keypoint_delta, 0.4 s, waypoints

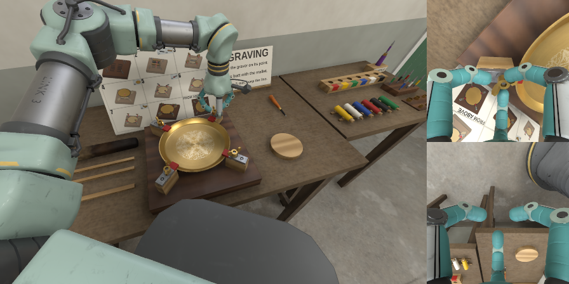R 488 326 118, -1 100 0, -98 -1 22, 36, tips 0 -26 132, 23 13 133, -22 13 132. L 12 391 477, 0 100 1, 8 1 -100, 27, tips 0 19 131, 13 -11 130, -28 -7 133. Base. Head 16 49. Camera 1288, 0 76 65, 100 1 0

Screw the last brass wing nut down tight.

R498498498504500499495500501t500500500i500500500m500500500 L490499497501500481499501512t500516502i510498503m504494500 B500500501
